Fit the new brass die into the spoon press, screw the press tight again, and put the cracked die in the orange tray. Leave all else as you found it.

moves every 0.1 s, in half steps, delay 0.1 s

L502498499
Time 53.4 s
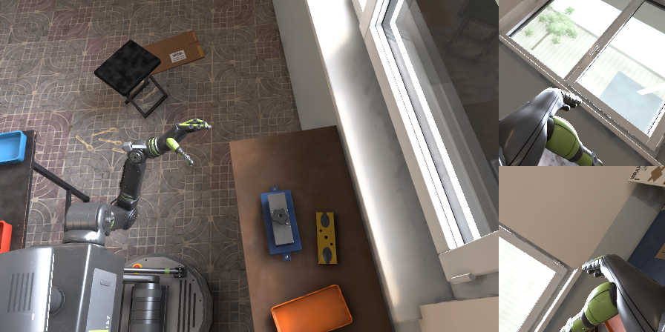C566 R479729228554482582582493444096t515488623i521606624m504606625r487607622l472604602e407806174 L442746375587491451458542419096t515512623i521394624m504394625r487393622l472396602e360819341

R502500499 B501503500
B502512500
B505524500
B507536500
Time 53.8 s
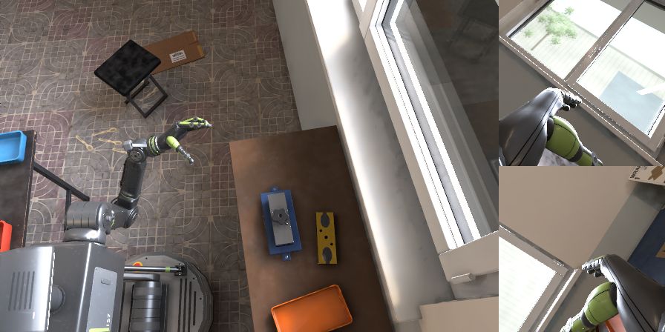C566 R480729230554482582582493444096t515488623i521606624m504606625r487607622l472604602e407806176 L442745377587491451459542419096t515512623i521394624m504394625r487393622l472396602e360819343

B509545500
B511552500
B512559499
B513562499
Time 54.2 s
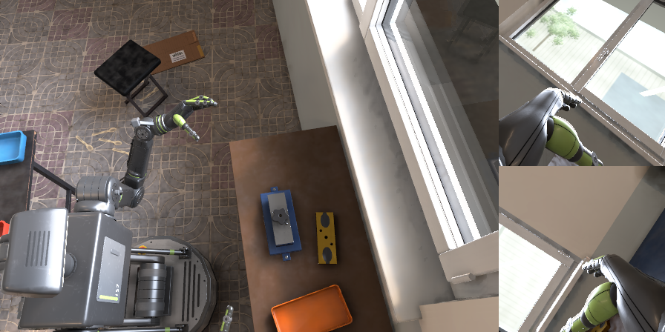C566 R483729252554482582582493444096t515488623i521606624m504606625r487607622l472604602e411806196 L446746399587491451459542419096t515512623i521394624m504394625r487393622l472396602e364819362

B513562500
B512560500
B511556500
B510550500
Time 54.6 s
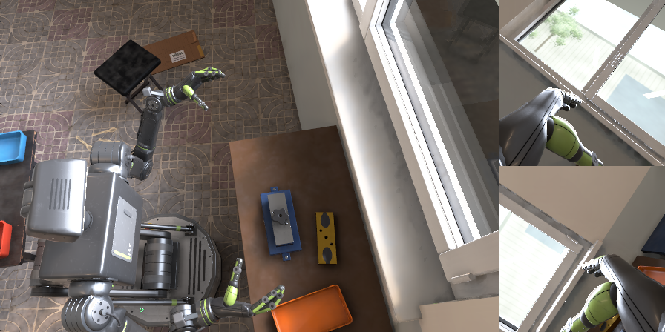C566 R489729279555482582582493444096t515488623i521606624m504606625r487607622l472604602e416806223 L451746427587491451458542419096t515512623i521394624m504394625r487393622l472396602e369819389

B509541500
B507532500
B504521500
hold
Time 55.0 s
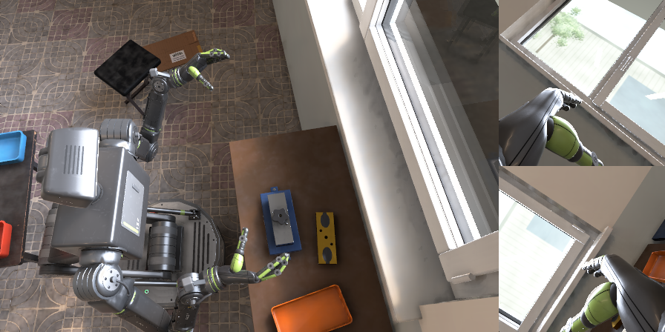C566 R492729296555483582582493444096t515488623i521606624m504606625r487607622l472604602e419806241 L455746444587491451458541419096t515512623i521394624m504394625r487393622l472396602e373819408

hold
L499496494
hold
hold
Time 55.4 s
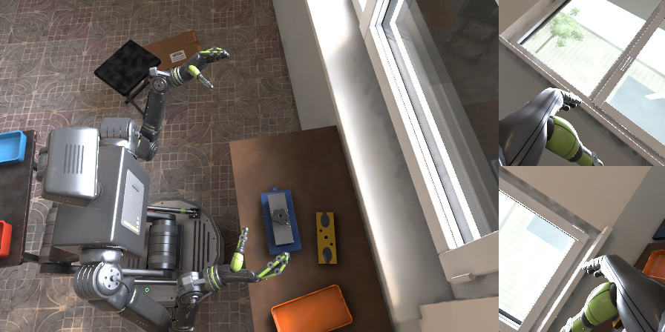C566 R492729296555482582582493443096t515488623i521606624m504606625r487607622l472604602e419806243 L454745443587491451458542419096t515512623i521394624m504394625r487393622l472396602e373819410

hold
hold
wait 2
Lr500501500
Li501500500m501500500r500518501l500505503
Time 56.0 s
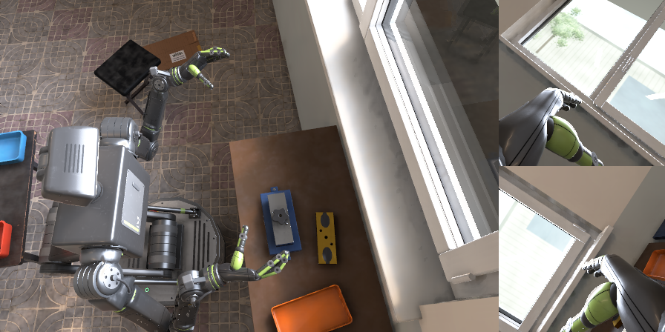C566 R492729297555482582582493444096t515488623i521606624m504606625r487607622l472604602e420806244 L454746444587491451458542419096t515512623i521394624m504394625r487393622l472396602e373819410

Li502500500r501547490l503533506
Li502500500m502500500r502562461l507560489
Lr502543450l507556460
Lr501516458l502528455
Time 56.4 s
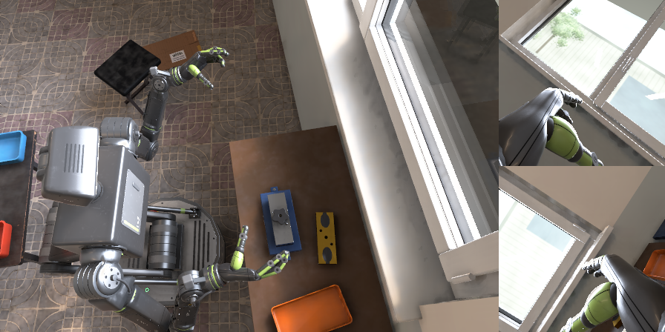C566 R492729297555482582582493444096t515488623i521606624m504606625r487607622l472604602e420806244 L454746444587491451458542419096t515512623i523395624m505394625r488443608l476433607e373819410

Lr501502481
Ll501500492
Lt500496501i500506501m500505500r500500498l501500496
R501502495489500502500 L509500483509506499500t500488501i500515501m500512500r500500499
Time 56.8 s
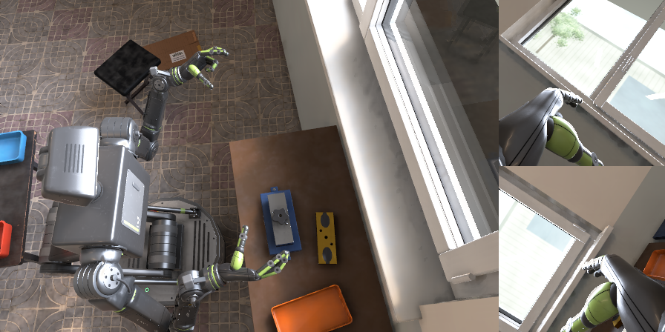C566 R492729297555482582582493444096t515488623i521606624m504606625r487607622l472604602e420806244 L454746444587491451458542419096t515512623i523394624m506394625r490460567l478461563e373819410

R500506488478500502500 L516500465519516500500t500488501i501514501m500512500
R499510482465498500500 L524498446529522501500t500487500i501511500m500512500
R498514480459498501500 L531498435536526502500t500495500i500504500m500505500
R498514480454498502500 L532498429539530502500t500494500i500503500m500505500
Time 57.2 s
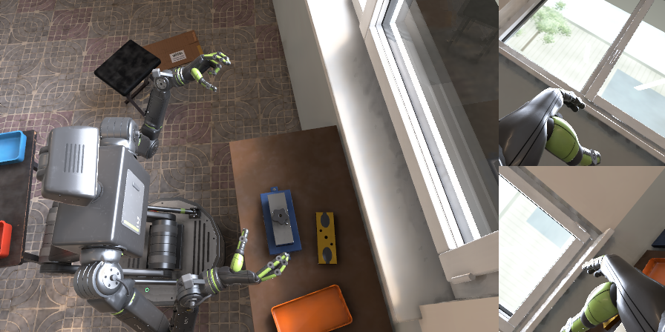C566 R492731295554496584583484446096t515488623i521606624m504606625r487607622l472604602e419801235 L457746437581498442451551430075t515499624i524410626m506407625r490460566l479461560e373818413

R499512482454498502500 L532500429539530502500i500501500m500501500
R499512482454498502500 L533500431539528502500t500489500i500504500m500504500r500500498l500500498
R499514482454498502500e486432441 L533498431537528504500t500497500i500501500m500502500r500500499l500500499
R499514482454498502500 L531498428536530502500t500501500m500502500r500500501
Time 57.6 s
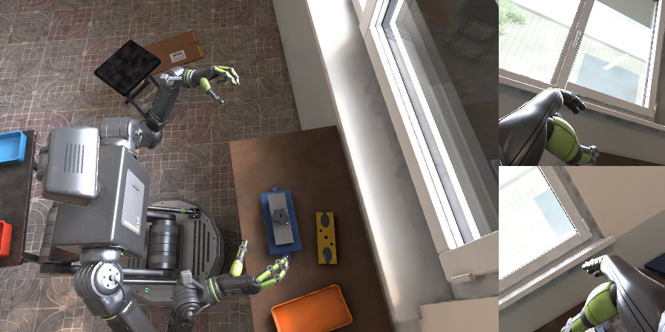C566 R491735291553525581583468455096t515488623i521606624m504606625r487607622l472604602e416788219 L464747421566519427437567460064t515491624i524414626m506412625r490460566l479461560e378814423

R499514482454498502500 L531498428538530501500r500500501
R500514484454498502500 L534498428539530502500
R498514485454498502500 L533498427539528502500
R498514485453498503500 L533498427538528501500
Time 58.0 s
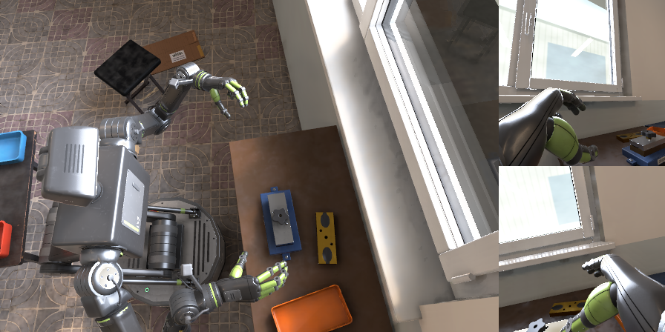C566 R491740287552552568584455470096t515488623i521606624m504606625r487607622l472604602e414775210 L471748404548542423431572496063t515492624i524414626m506413625r490460566l478461559e388806435

R498516485454498502500 L531498428538528501500e570442540
R499516487454498502500 L531498428538528501500
R499518487454498502500 L533498427538528501500
R497516488453498500500 L533498427537528504500
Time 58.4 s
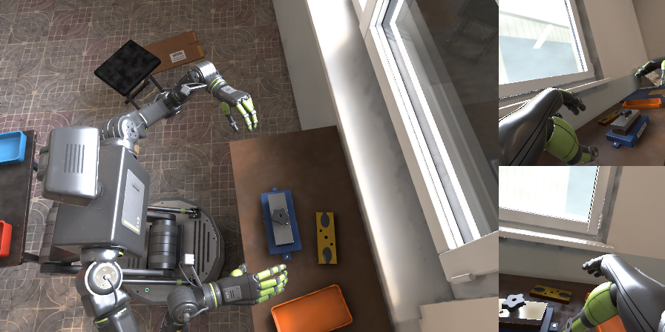C566 R490745283550574546585449489096t515488623i521606624m504606625r487607622l472604602e416766207 L477749388531564430434567533063t515492624i524414626m506413625r490460566l478461559e403793444

R497518488454498502500 L532496425536528502500
R497518488454500502500 L533496422538528501500
R497516488457500502500 L532496420538528501500
R497514490466498502500 L532496420538528501500
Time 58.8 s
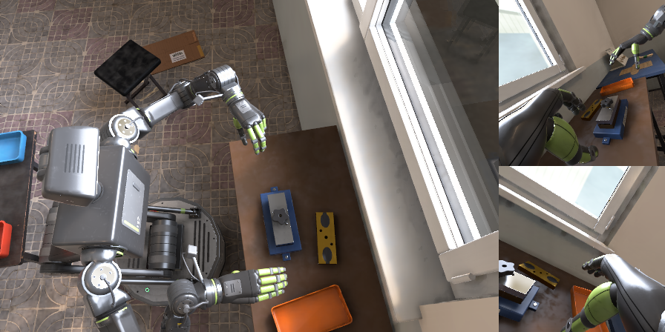C566 R490749279549585517586449508096t515488623i521606624m504606625r487607622l472604602e420762208 L484749372515583446444552564063t515492624i524414626m506413625r490460566l478461559e424778443

R496510493475498501500 L532496420538528501500
R498504497487500501500 L529498420538530501500
R498500501496500500500 L529498420538530501500
R498498501 L531502416537528499500
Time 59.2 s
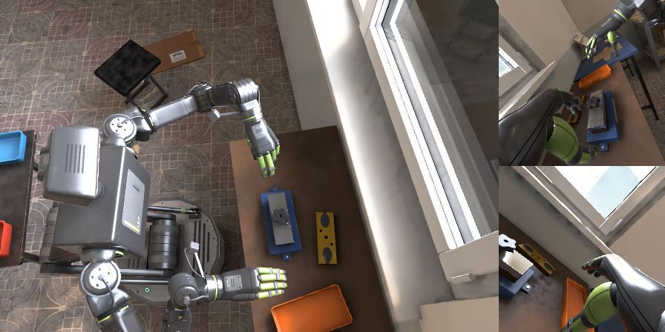C566 R490752277548587501586452518096t515488623i521606624m504606625r487607622l472604602e422760209 L491750356504595470461529587063t515492624i524414626m506413625r490460566l478461559e444765428

L533506411535526500500
L535514407528520500500
L534520410520514498500e528456414
L528522425511508498500e515464440
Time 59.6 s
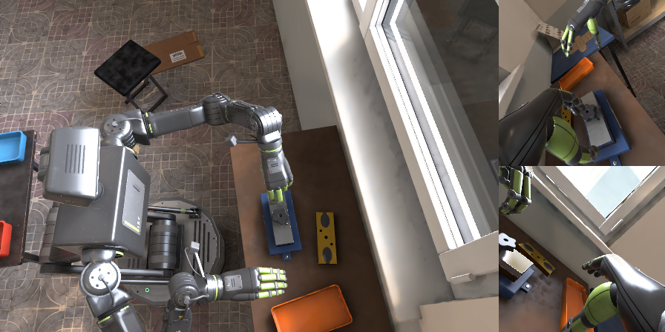C566 R490752276548588500586452518096t515488623i521606624m504606625r487607622l472604602e423760209 L498753337499600495480505598063t515492624i524414626m506413625r490460566l478461559e457751406

L521520446
L513512471
hold
hold
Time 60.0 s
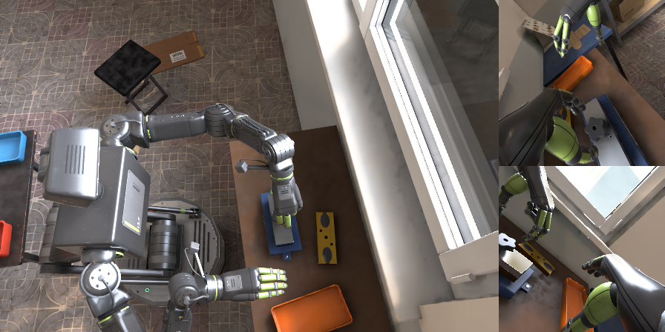C566 R490752276548588500586452518096t515488623i521606624m504606625r487607622l472604602e423760209 L503757324499600501484499599063t515492624i524414626m506413625r490460566l478461559e459746395

hold
hold
hold
R497496502 L497496502
hold
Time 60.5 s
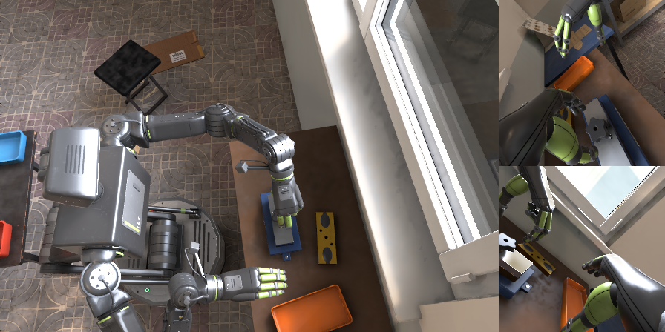C566 R490752276548588501586452518096t515488623i521606624m504606625r487607622l472604602e423760209 L503757324500600500483500599063t515492624i524414626m506413625r490460566l478461559e459747396

hold
hold
L495520496500504500500t500497500m500501500
L493542492502506499500t500492500i500503500m500504500r500500499l501500499
L494550494t500497500i500501500m500502500r500499500l501500500
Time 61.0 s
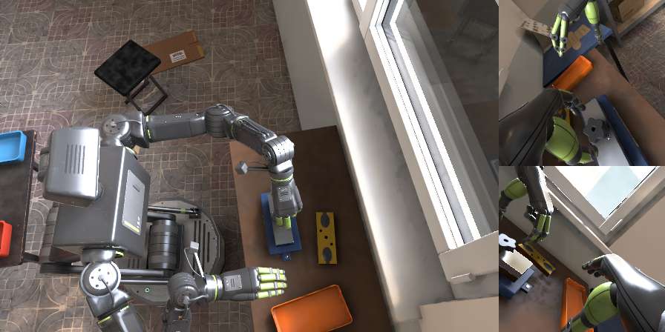C566 R490752277548587501586452518096t515488623i521606624m504606625r487607622l472604602e423760209 L503760323500600500485500599062t515491624i524414626m506414625r490460566l478461559e459748396

L496544500500502500500t500502500i500501500r500500501l500500501
L497526502t500504500r500500501l500500501
hold
hold
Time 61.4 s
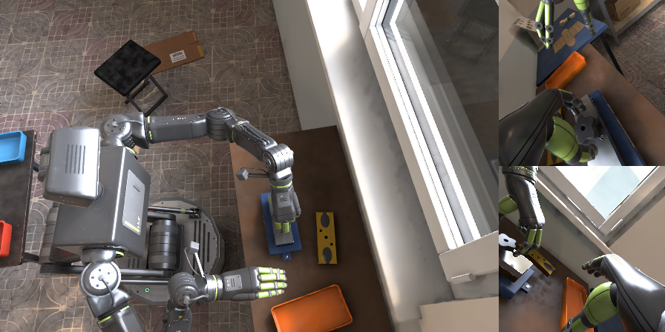C566 R490752277548588501586452518096t515488623i521606624m504606625r487607622l472604602e423760209 L503768322500600500486500599060t515491624i524416626m506416625r490460566l479461560e459754397

Lt500495500i500504500m500505500
hold
L499498503t500495500i500505500m500505500
Lt500496500i500505500m500505500
Lt500496500i500505500m500505500
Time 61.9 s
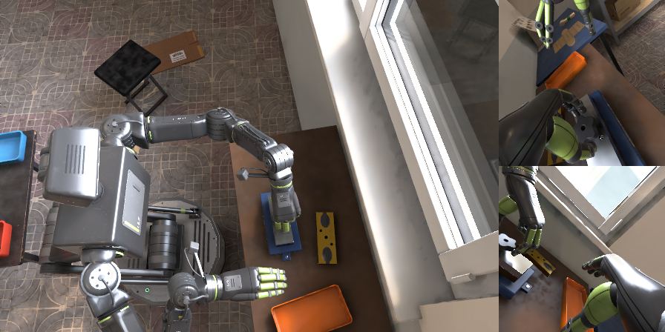C566 R490752277548588501586452518096t515488623i521606624m504606625r487607622l472604602e423760209 L503768323500600500486499599050t515486625i524420626m506421625r490460566l479461560e459754396

Lt500496500i500506500m500505500
Lt500496500i500506500m500505500
Lt500496500i500506500m501500500
Lt500501500i500506500
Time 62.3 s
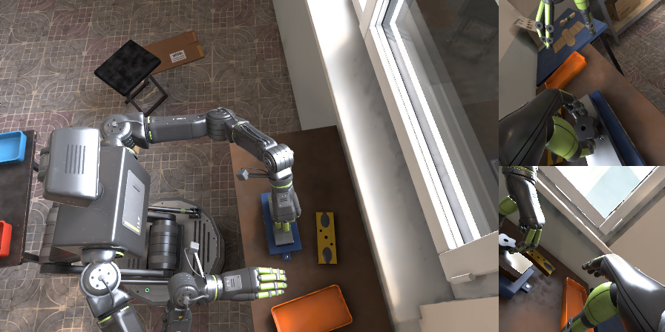C566 R490752276548588501586452518096t515488623i521606624m504606625r487607622l472604602e423760209 L503768322500600500486500599040t515482625i524427626m506425626r490460566l479461560e459754396

Lt500493499i499504499m500505499r500500499
Lt501480496i499509498m499512497r500500497l500500498
Lt502474493i498511496m499515495l501500497
L499498503499498498500r500500497
L499498503499482498500t502475493i498512497m500515495r500500497l501499497
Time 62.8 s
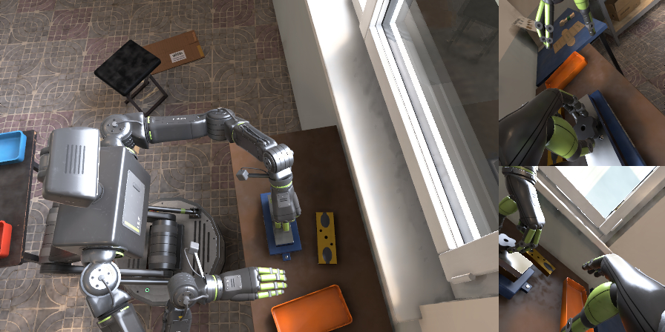C566 R490752277548588501586452518096t515488623i521606624m504606625r487607622l472604602e423760209 L503768323500600500486499599036t515479624i524430625m506426625r490460564l479461558e459754397

L501498502499462498500r500500497
L501498502497438499500i498513497r500500497l500500498
L501498502497420499500t502474493i498514497r500500497l500500498
L499498503499412498500t502471491i498516496m501516495l500500498
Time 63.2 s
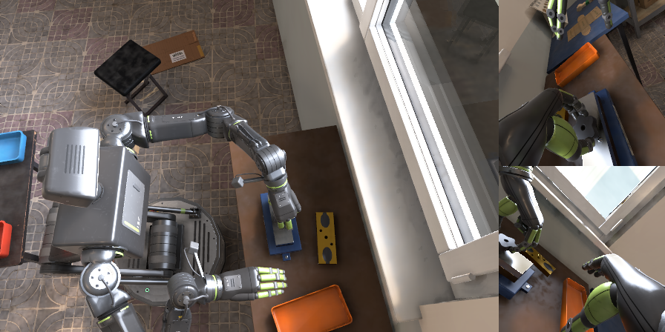C566 R490752277548587501586452518096t515488623i521606624m504606625r487607622l472604602e423760209 L503768323500600500459500591035t516479624i524430625m505427625r490460561l479460555e458755400

L499498503499412498500t503467489i497517495m500518494r500499497l500499498
L499498503497412499500t503466488i496518494l500499498e506480483
L499496503497410499500
L499496503499410498500r499499499l500499499e509450464
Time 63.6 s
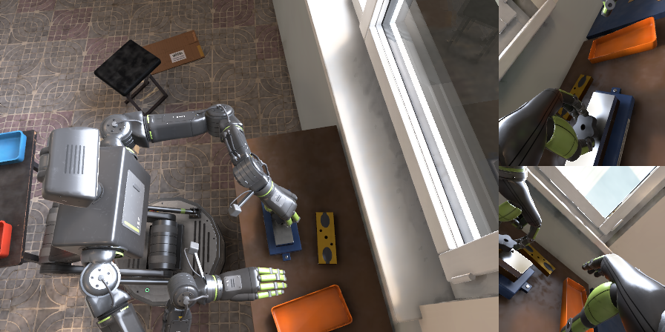C566 R490752276548588501586452518096t515488623i521606624m504606625r487607622l472604602e423760209 L503768323500600500412500547034t515478624i525430625m505428625r490459557l479460552e458753400

Re499502498 L500496504499412498500t503470490i497517495m501517494e508422463
L499494505499412498500t502477494i498514497m502513496r500499499l500499499e503410454
L499494505499414498500t502473492i497515496m501515495r500498499e497414444
L499494505499428498500t502470490i497517495m501516494e493432446
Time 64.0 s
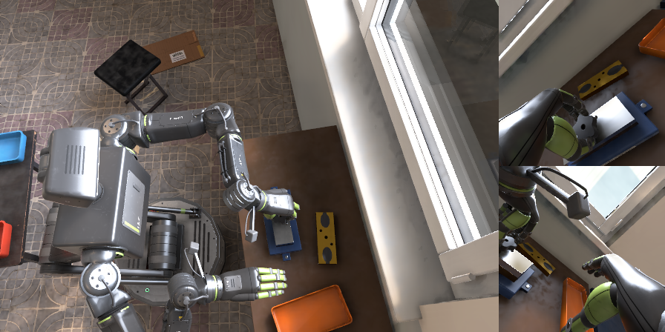C566 R490752276548588501586452518096t515488623i521606624m504606625r487607622l472604602e423760210 L503768323499600500402500482034t516478624i525430625m505428625r490458556l478458551e460739391

L499494505499448498500t502466488i496519494m500518493e492452458
L499494505499474498500
L499494505499492498500
hold
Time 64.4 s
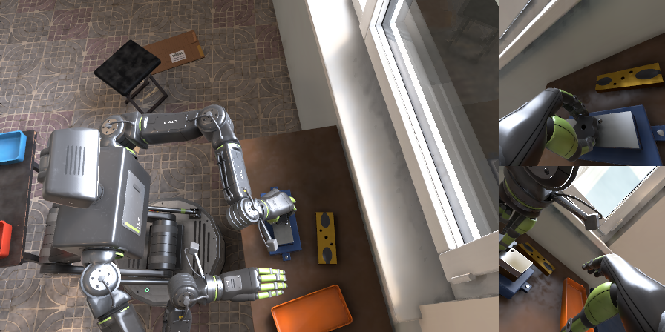C566 R490752276548588501586452518096t515488623i521606624m504606625r487607622l472604602e423760210 L503769323500600500416500445034t516478624i525430626m505428625r490457556l478458550e458728382

hold
L503494505t501474492i497514496m501513495e499492498
L509496507t500491498i499505499m500505499e497488499
L510496508t500501500i500498500m500499500e497486502
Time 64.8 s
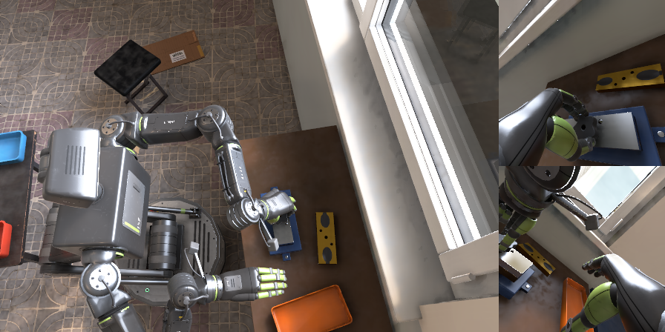C566 R490752276548588501586452518096t515488623i521606624m504606625r487607622l472604602e423760210 L503769323500600500417500444034t516479624i524431625m505428625r490457556l478458550e458728382

L512496509499504498500t500501500i500495500m500495500e498488504
L511498507500508500500t500501500i500493500m500493500
L508500502500512500500t500506499i500486500m500487500r500502504l500502504
L512498493500516500500m501491500r500501504l500501503
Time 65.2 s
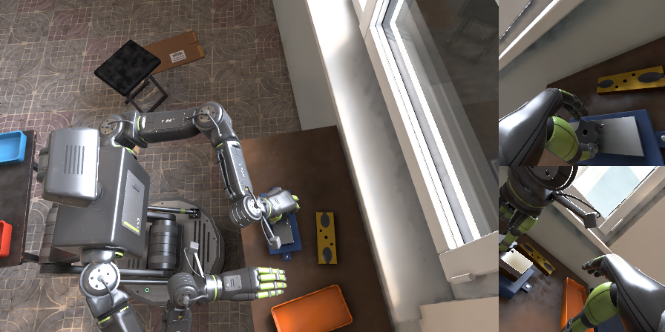C566 R490752277548587501586452518096t515488623i521606624m504606625r487607622l472604602e423760210 L505768324500600500416500446048t516489625i524427625m505425625r490457556l478458550e458725383

L521498485500520500500t500502500r500502507l501502505
L530498484500520500500t501498500i499498500r500500504
L538498489500518500500t501496500r500500503l500500502
L540498504500518500500t501493500r500500502l500500502
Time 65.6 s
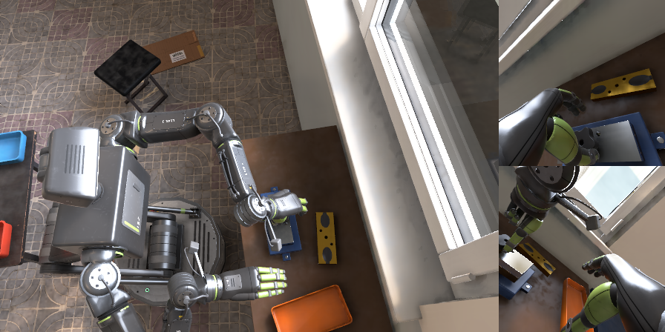C566 R490752277548587501586452518096t515488623i521606624m504606625r487607622l472604602e423760210 L510768321500600501409500457066t514497624i524416625m506416625r490459562l479461556e458726382

L536498521499518498500t500492500r500500502
L522498533499518498500t498492501r500500502
L506498538500518500500t496493501l500500502
L490500538500520500500t492495500r500501501
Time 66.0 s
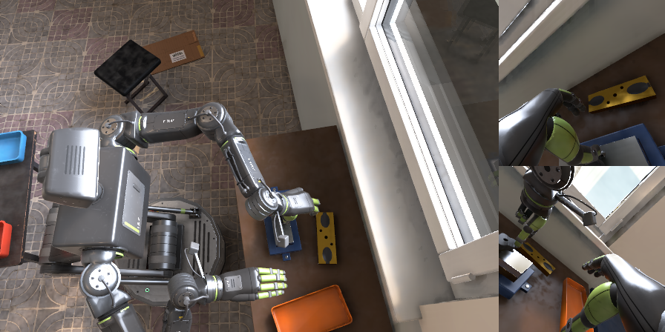C566 R490752276548588501586452518096t515488623i521606624m504606625r487607622l472604602e423760210 L518768323501600500405501469060t521491624i523416625m506416625r490459565l478461558e458727385

L476500533498520501500t492499500r500501501
L465500519498520501500t494503500l501500501e494494548
L457500502501520502500t496505500e494496534
L457500486501518502500t498507500e498500515
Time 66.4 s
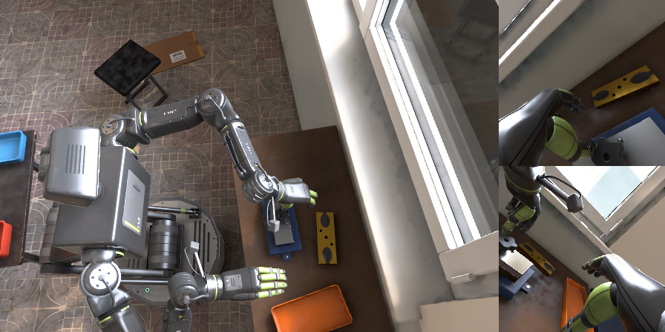C566 R490752277548587501586452518096t515488623i521606624m504606625r487607622l472604602e423760210 L514768330501600500402500483052t513483624i523416625m506416625r490460566l478461559e457727397

L463500473500518500500t500508500
L477498462500518500500t503508500
L489496455500518500500t505506500
L506496455500518500500t507504500
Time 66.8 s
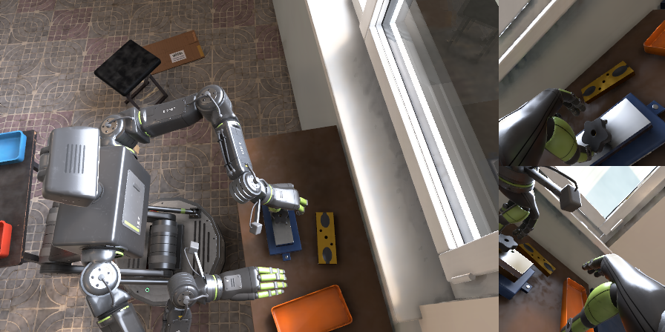C566 R490752277548587501586452518096t515488623i521606624m504606625r487607622l472604602e423760209 L507768325500600500400500497060t509491624i523416625m506416625r490460566l479461560e457727397

L520496460498516501500t507500500
L530496473498516501500t507497500
L537498487499516498500t505494500
L538498505499516498500t502493500
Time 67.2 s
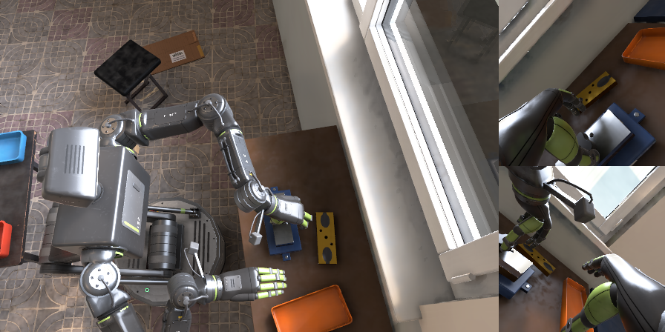C566 R490752276548588501586452518096t515488623i521606624m504606625r487607622l472604602e423760209 L510768316499600500401499510066t516497624i523416625m506416625r490460566l479461560e458728391

L534498517500518500500t499493501
L523496531502518499500t496493501
L508498542499518498500t493495500
L491500543500518500500t491499500e495502547
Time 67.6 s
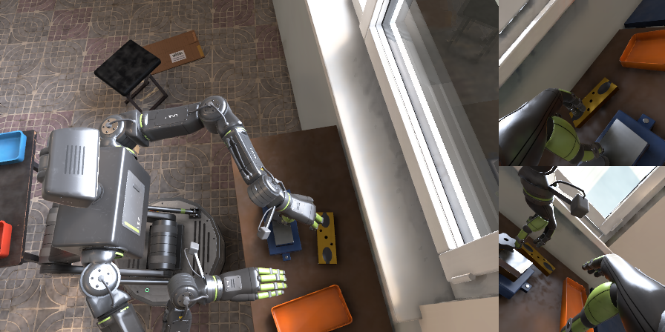C566 R490752276548588501586452518096t515488623i521606624m504606625r487607622l472604602e423760209 L518768317500600500403500523058t523489625i523416625m506416625r490460566l479461560e458730392

L475500536500518500500t491503500
L461500521500518500500t494507500
L454500509500518500500t497508500
L455500492501518502500t499509500
